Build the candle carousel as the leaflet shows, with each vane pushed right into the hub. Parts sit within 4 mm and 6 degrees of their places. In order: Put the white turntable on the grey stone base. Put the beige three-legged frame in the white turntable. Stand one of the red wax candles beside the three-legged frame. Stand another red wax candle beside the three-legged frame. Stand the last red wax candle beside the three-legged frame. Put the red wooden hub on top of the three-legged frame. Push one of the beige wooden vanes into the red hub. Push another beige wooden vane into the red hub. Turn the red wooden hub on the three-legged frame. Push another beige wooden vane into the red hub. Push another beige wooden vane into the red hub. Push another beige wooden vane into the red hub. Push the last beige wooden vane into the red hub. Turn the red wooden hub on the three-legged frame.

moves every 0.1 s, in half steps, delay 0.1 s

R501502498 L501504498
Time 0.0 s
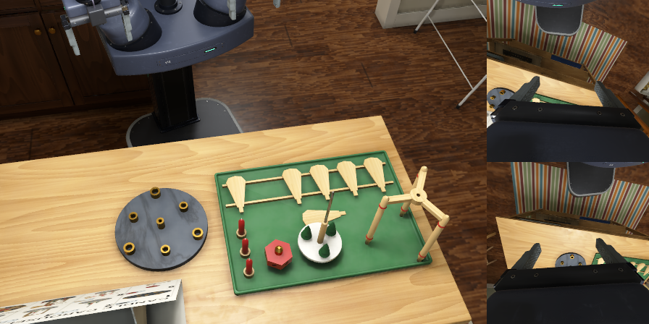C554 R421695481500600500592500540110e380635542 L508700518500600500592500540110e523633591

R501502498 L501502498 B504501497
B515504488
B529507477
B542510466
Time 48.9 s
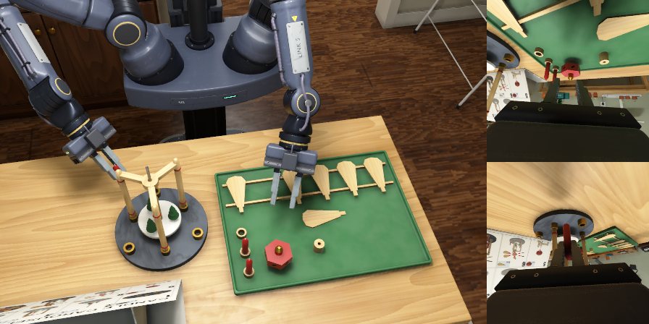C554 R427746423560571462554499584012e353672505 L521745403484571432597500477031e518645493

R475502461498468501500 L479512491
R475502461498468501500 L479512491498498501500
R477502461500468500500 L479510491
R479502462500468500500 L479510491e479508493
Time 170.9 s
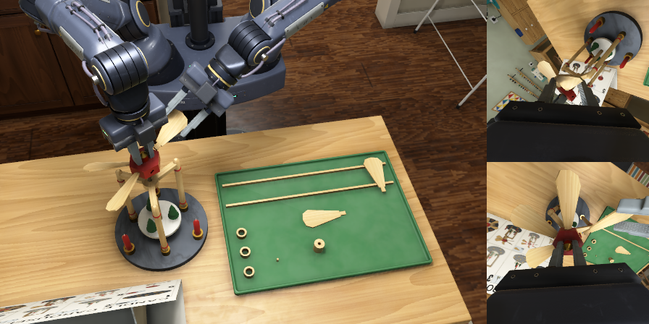C554 R451701404501600499578500563017e406655468 L463704427430557457571559462045e565655499

L499500496502500501500
hold
hold
hold
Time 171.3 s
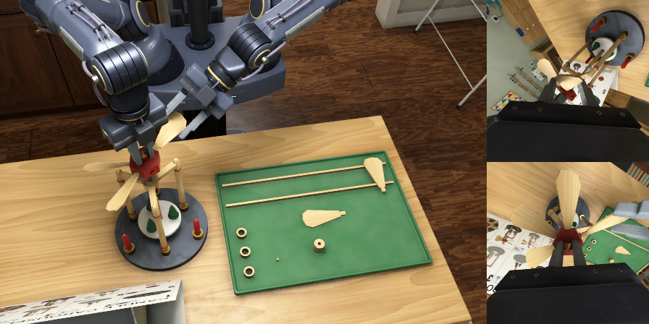C554 R451701404501600499578500563017e406655468 L462704426430557457571560463045e565656498

L498500501
hold
L498504501
L499504498
L497504497
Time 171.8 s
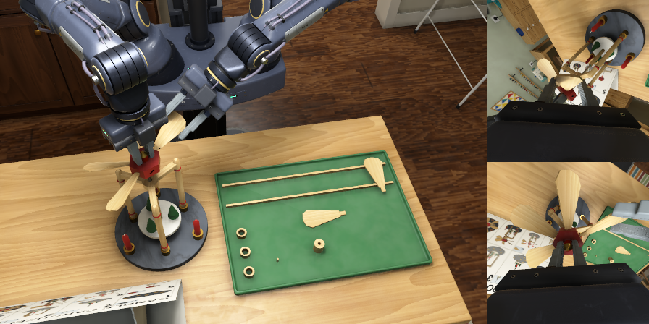C554 R451701404501600499578500563017e406655468 L462704425430557457571560463045e564656497

L497502497
L497502497
L497500497
L497502497
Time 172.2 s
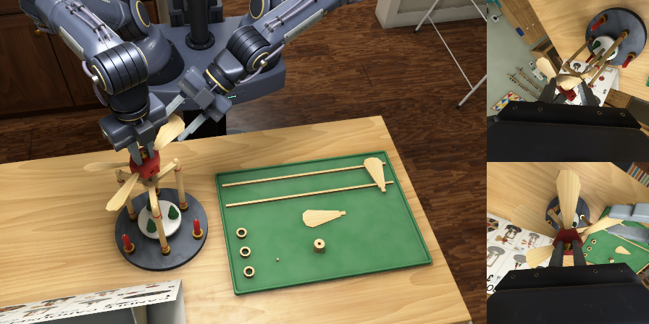C554 R451701404501600499578500563017e406655468 L462704424430557457571560463044e564656496

L496502495
L496502495
L497502497
L497502497
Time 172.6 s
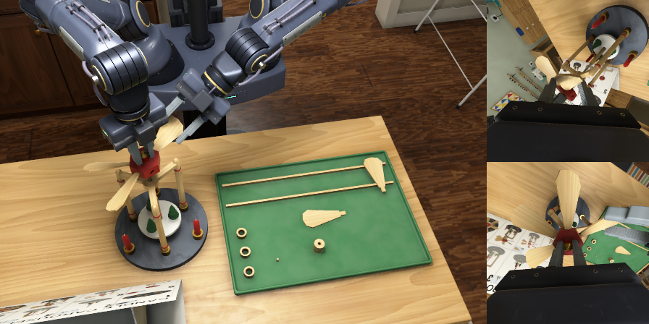C554 R451701404501600499578500563017e406655468 L461704423430557457571560463044e563657495

L496500495
L496500495
L498502499
L501502502
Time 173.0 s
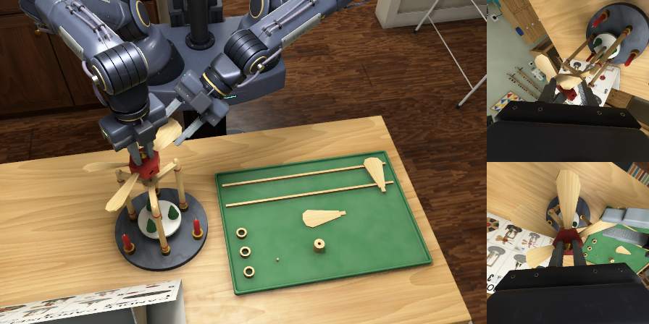C554 R451701404501600499578500563017e406655468 L460704422430557458571560463044e562657494

R501502504
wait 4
L499502502500500500518
hold
hold
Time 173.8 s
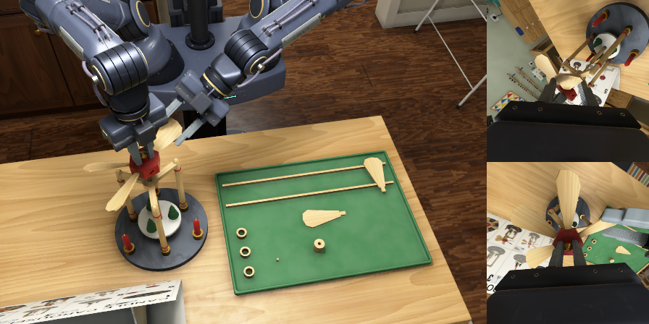C554 R451701404501600499578500563017e406655468 L460704422430557457571560463044e563657494

hold
hold
hold
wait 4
L508494508
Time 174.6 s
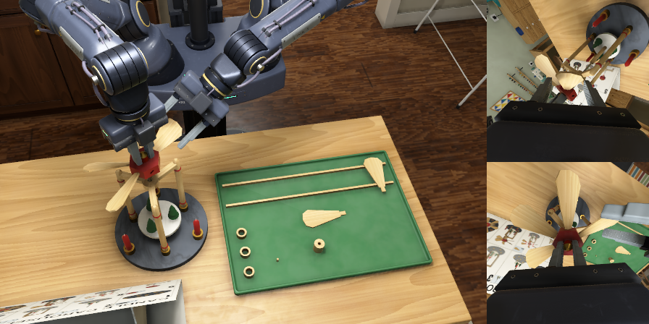C554 R451701404501600499578500563017e406655468 L460704422430557457571560463062e562657494

L518486514
L531480521499498498500
L541478528499496498500
L551492536500490494500
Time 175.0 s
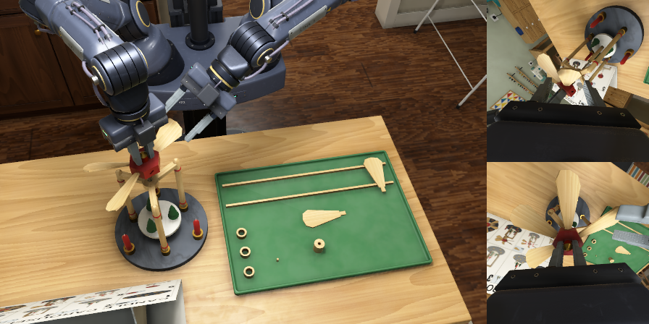C554 R451701404501600499578500563017e406655468 L466700426431557456572559464062e567655501

L559510542501484489503
L564522544500480485500
L564530542500476484500
L564534544499474482500
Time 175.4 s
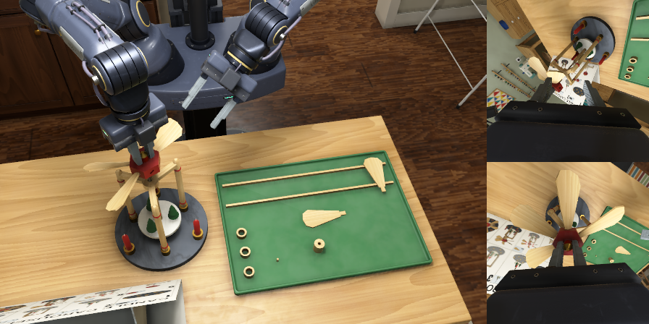C554 R451701404501600499578500563017e406655468 L480704434444564447582552475065e565645519

L563536547499474482495
R499502502498496501500 L562534545501474481500
R499502502498492501500 L564534544501476481500
R499502502500486500500 L567534539500476484505
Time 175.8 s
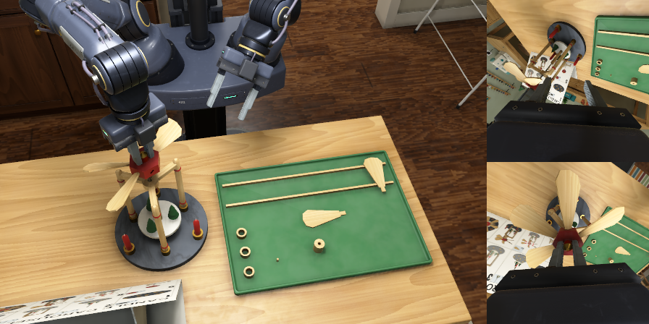C554 R451701404501600499576500565017e405655468 L494711444464570438591540492063e555636538

R499500502500482500500 L569536533500480484500
R501502502500478500500 L572538519500486485500
R501502502500474500500 L577538508499490488500
R499502502500472500500 L582538502499492490500
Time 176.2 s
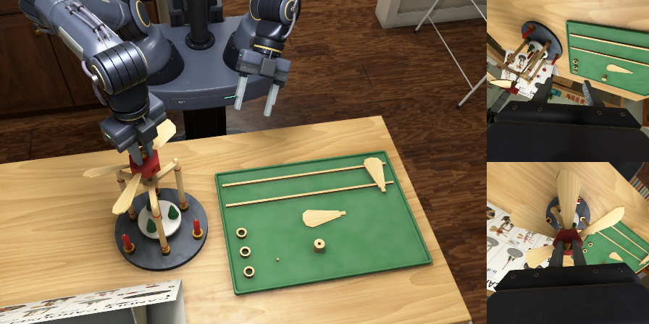C554 R451701404501600499564500577017e405656467 L510718448478572434595531502060e551635546

R499502502500472500500 L582536502499494490500
R499502502500472500500 L583538500499496488500
R501502502501472502500 L583540500499496488503
R501502502499472502500 L583540500499494488500
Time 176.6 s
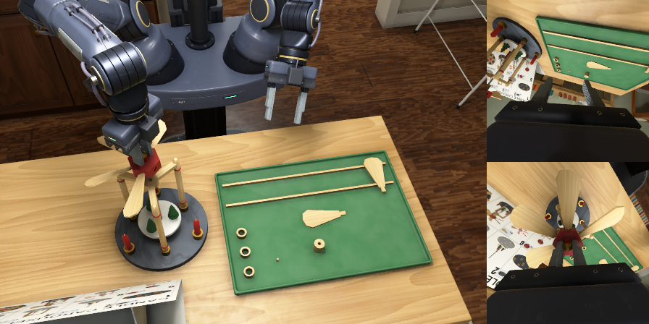C554 R451701404501600500547500588017e405657467 L528726448486573433597523505060e551635546

R501502502498472501500 L583538500497494488500
R499502502500472500500 L583536500497494490500
R499502502500474500500 L579532501499494490503
R499502502500480500500 L556524501500496492496
